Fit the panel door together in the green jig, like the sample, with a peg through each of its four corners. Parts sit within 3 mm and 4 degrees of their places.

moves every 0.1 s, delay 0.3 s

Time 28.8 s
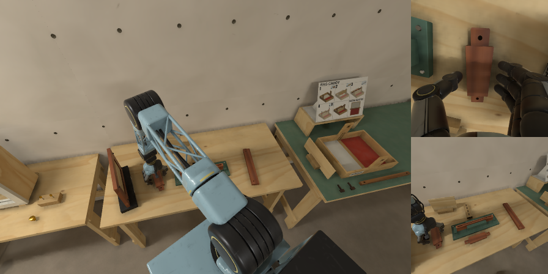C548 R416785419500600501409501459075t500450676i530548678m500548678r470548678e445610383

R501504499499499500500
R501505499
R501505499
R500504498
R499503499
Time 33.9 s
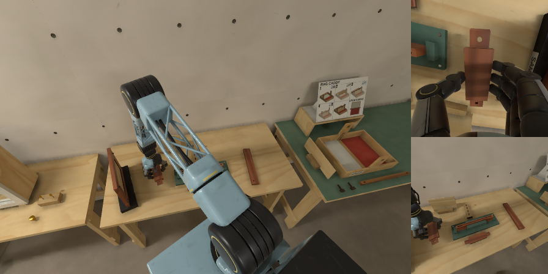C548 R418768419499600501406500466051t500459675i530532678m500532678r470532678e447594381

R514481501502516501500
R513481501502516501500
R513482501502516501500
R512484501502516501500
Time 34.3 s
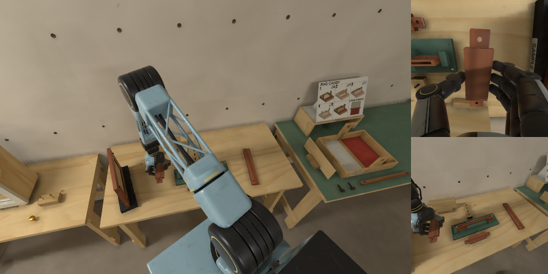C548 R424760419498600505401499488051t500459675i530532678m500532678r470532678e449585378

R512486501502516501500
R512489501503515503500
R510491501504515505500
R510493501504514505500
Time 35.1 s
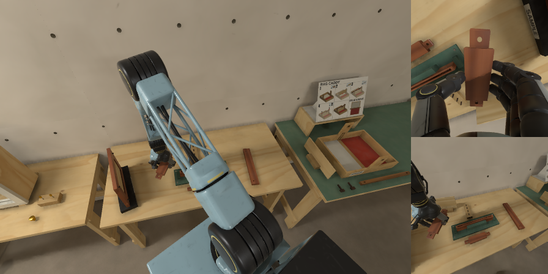C548 R433749420494599514406489531051t500459675i530532678m500532678r470532678e454572376

R509496500504515506500
R508496500504515506500
R509495501505514506500e521496512
R507495500505514506500
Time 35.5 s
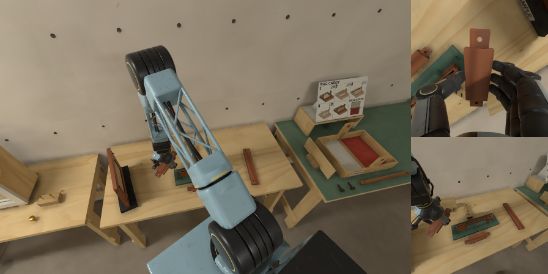C548 R436748421489597523415479549051t500459675i530532678m500532678r470532678e459569378

R508496500504514506500
R508496500504514506500
R508495500505514506500
R508495500505514506500
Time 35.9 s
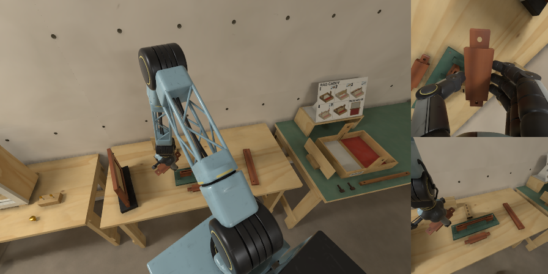C548 R439746421487594532430469564051t500459675i530532678m500532678r470532678e467569382

R508495500505514506500
R508495500504515506500
R508496499504515506500
R507497500505514506500
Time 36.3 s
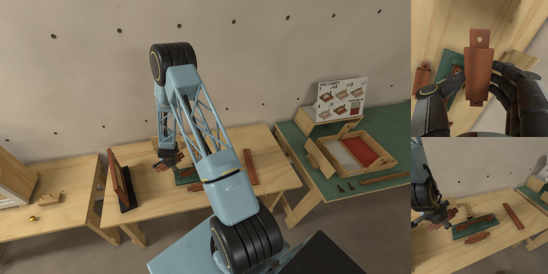C548 R443744421486590540447459574051t500459675i530532678m500532678r470532678e474569386

R507497500505513506500
R504498500503508504500
R502499500
hold
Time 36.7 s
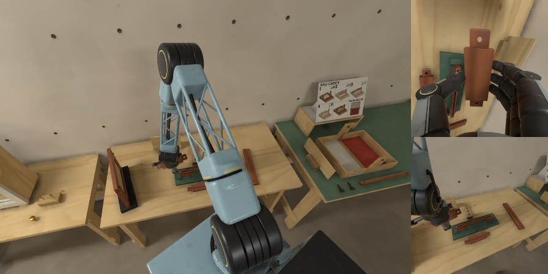C548 R446743421488586549467450580051t500459675i530532678m500532678r470532678e479570388

hold
R503500500502505504500
R507499500504509508500
R509499499505510511500
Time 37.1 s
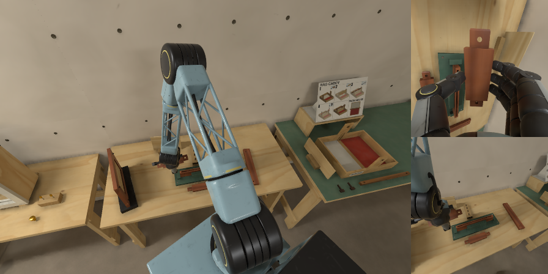C548 R447742422488585551472448581051t500459675i530532678m500532678r470532678e481571390

R509499501505510512500
R508501500505510513500
R507500500505509513500
R508501499505509513500
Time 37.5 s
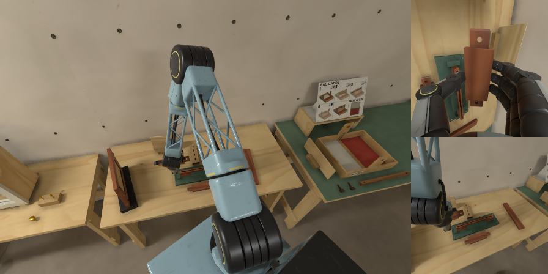C548 R449742421485581557488442580051t500459675i530532678m500532678r470532678e487574393

R507500500506509513500
R507501500506509513500e527527514
R507501500505509513500
R508501500505510513500
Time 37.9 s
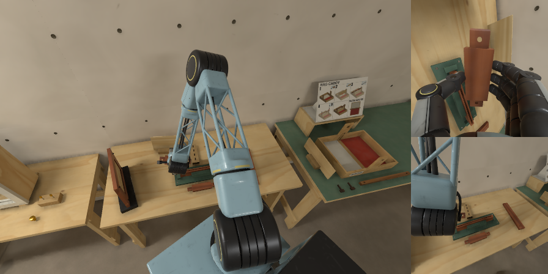C548 R452742422480574564510436576051t500459675i530532678m500532678r470532678e499581400

R507500500506510512500
R507501500506509512500
R506501501506509512500
R507502501505509513500
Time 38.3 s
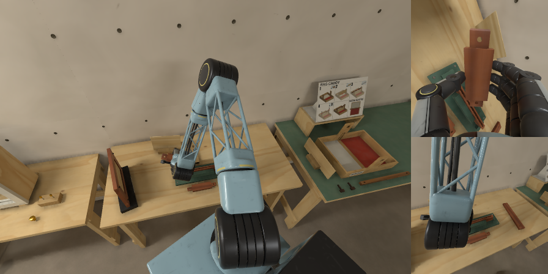C548 R455742422477565572532435569051t500459675i530532678m500532678r470532678e509592405

R506501500505509513500
R507501500506509512500
R507501500506510512500
R507502500506510512500
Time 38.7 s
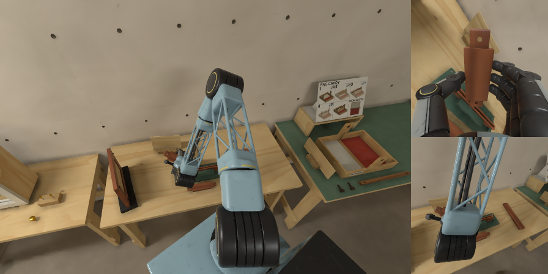C548 R458742423476555580552438558051t500459675i530532678m500532678r470532678e516603408

R506502500506509513500e516533503
R504502499506507513500
R504503498506506514500
R503504498506504514500
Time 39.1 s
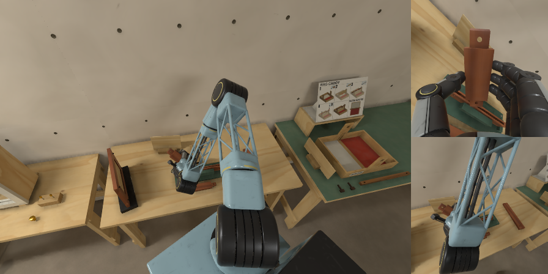C548 R461742423480545587570444545051t500459675i530532678m500532678r470532678e522615410

R502506498507503515500
R502506498507503515500
R501507497507503515500
R501506498507503515500
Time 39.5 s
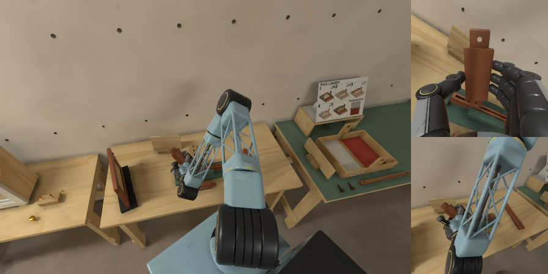C548 R462743422479534592583456535051t500459675i530532678m500532678r470532678e528628410

R501506497507503515500
R502506498507503515500
R502506497507502515500
R502506498507502514500e508532492
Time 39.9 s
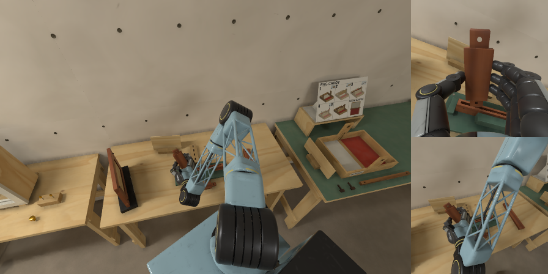C548 R463745422477520595592473528051t500459675i530532678m500532678r470532678e531642409

R501506498506502514500e514535490
R501505498505502512500
R502504498504502509500
hold
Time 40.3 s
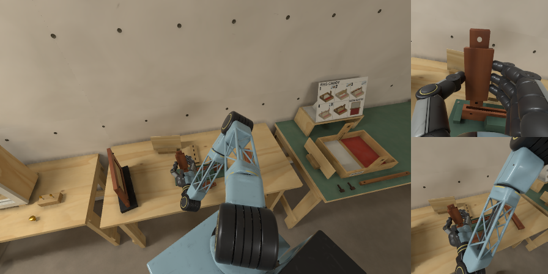C548 R463748421478507597597490523051t500459675i530532678m500532678r470532678e534655406

hold
hold
R499501500
R499502500500500501500
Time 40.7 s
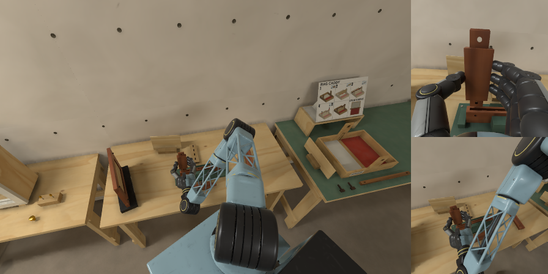C548 R464749420480500598598499520051t500459675i530532678m500532678r470532678e537663403

R499504500
R499505500e491501500
R498505500501500501500
R498505499
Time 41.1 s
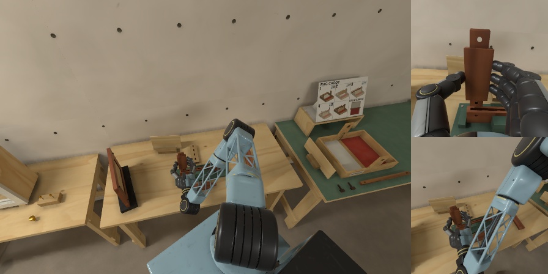C548 R463749420480500598598500520051t500459675i530532678m500532678r470532678e537664403

R500505499e493502500
Re490497502
hold
R499500500
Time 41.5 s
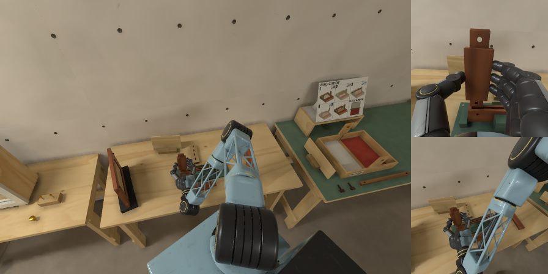C548 R463752420480499598598501520051t500459675i530532678m500532678r470532678e534666403

hold
hold
hold
hold
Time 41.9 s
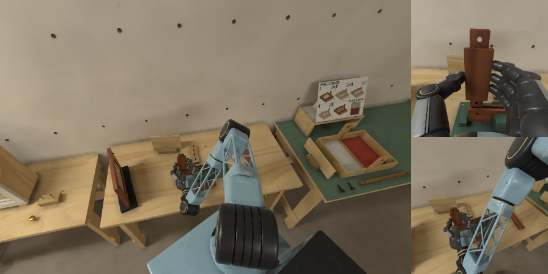C548 R463752420480499598598501520051t500459675i530532678m500532678r470532678e532665404

hold
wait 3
R502500499499500500500
R503501499e510501499
R503501499499500499500
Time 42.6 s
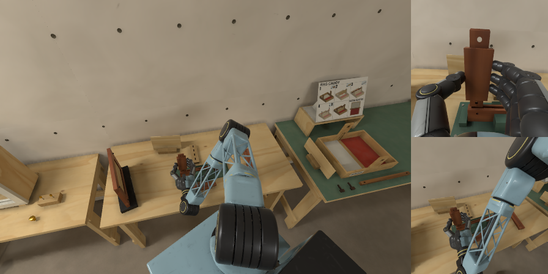C548 R463752420480499598598501520051t500459675i530532678m500532678r470532678e532665404

hold
hold
hold
R500499500
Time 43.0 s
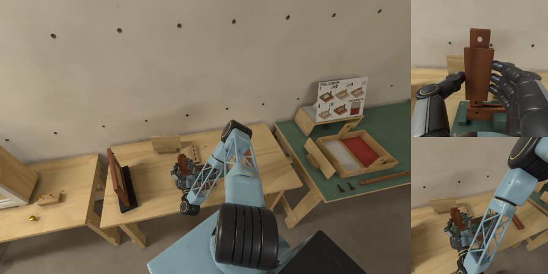C548 R463752420480500598598501520051t500459675i530532678m500532678r470532678e534665403

hold
hold
hold
hold
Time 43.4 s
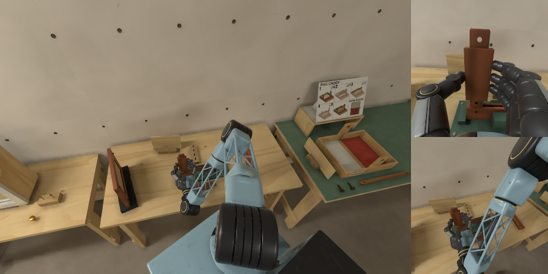C548 R463752420480500598598500520051t500459675i530532678m500532678r470532678e534665403

R500500500
R500501500
hold
R500502500
R500502500e495499501
R500502500
R500502500
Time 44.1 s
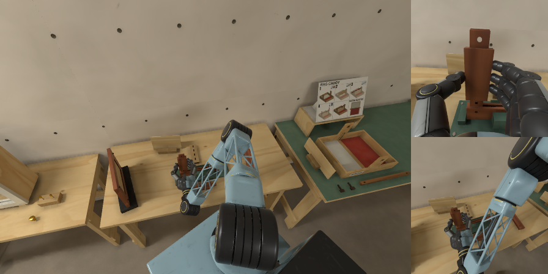C548 R464753420480500598598500520051t500459675i530532678m500532678r470532678e534665403

R500503500e496501500
R500503500
R499503500
R500503500
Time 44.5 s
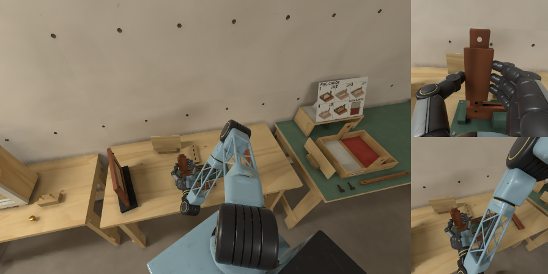C548 R464754420480500598598500520051t500459675i530532678m500532678r470532678e533665403

R501503500
R501504500e493499501
R500505500
R500504500
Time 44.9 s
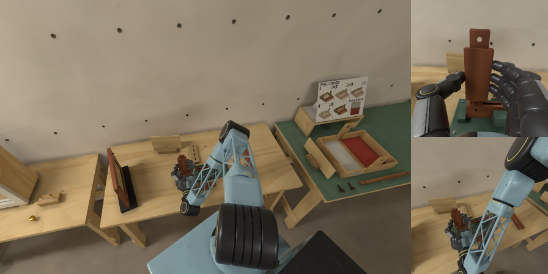C548 R463755420480500598598500520051t500459675i530532678m500532678r470532678e531666403

R500504499e494501500
R500504499e489499501
R499505500
R499505500
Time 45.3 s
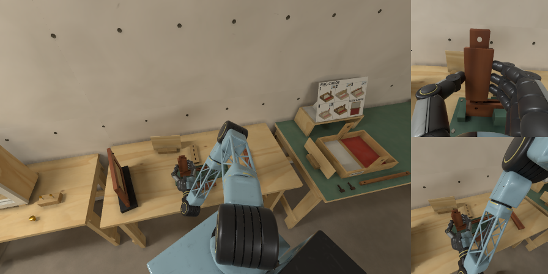C548 R464757420480500598598500520051t500459675i530532678m500532678r470532678e530666403

R500504500
R500504500
R500503500
R500503499
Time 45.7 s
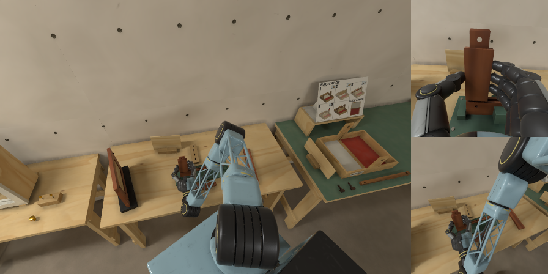C548 R464759420480500598598500520051t500459675i530532678m500532678r470532678e527667403

Re495500500
R500503500
Re493499501
R500500500e500500500
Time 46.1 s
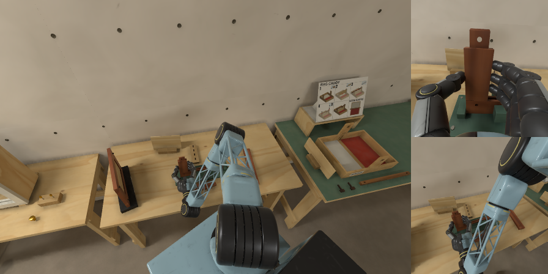C548 R463760420480500598598500520051t500459675i530532678m500532678r470532678e526668403

hold
hold
hold
hold
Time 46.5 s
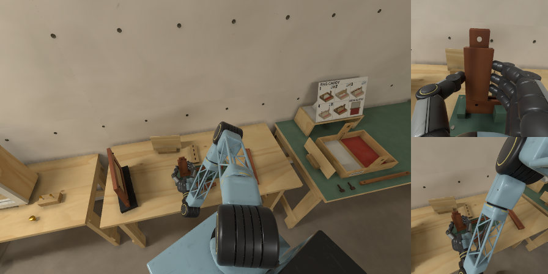C548 R463760420480500598598500520051t500459675i530532678m500532678r470532678e524667403

hold
Rt500518496i500490498m500490498r500490498
Rt500508499i500496499m500496499r500496499
Rt500499500i500501500m500501500r500501500
hold
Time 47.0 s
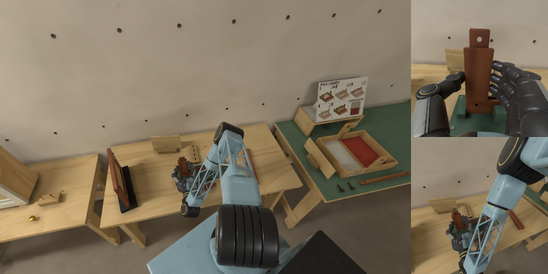C548 R463760420480500598598500520052t500458675i530533678m500533678r470533678e525668403

Ri500501500m500501500r500501500
Rt500499500i500501500m500501500r500501500
Rt500498500i500502500m500502500r500502500
Rt500494500i500507500m500508500r500508500
Rt500489500i500513500m500513500r500513500
Rt500488500i500515500m500515500r500515500
Ri500512500m500512500r500512500
Rt500495500
Rt500499500
